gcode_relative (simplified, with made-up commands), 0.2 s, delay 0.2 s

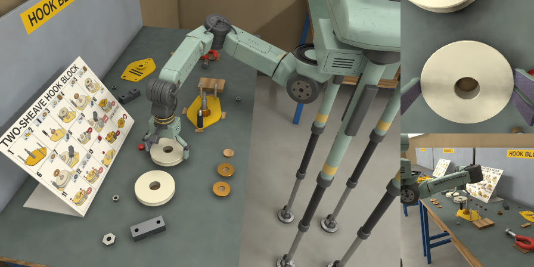R 658 229 857, 0 0 -100, 98 -19 0, 120. Base. Camera 421 901 1603, 13 -72 -68, -98 -18 0

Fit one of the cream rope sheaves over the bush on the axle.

G91 G1 X0.0 Y0.0 Z0.0 A0.0 B0.0 C0.0 S104.0
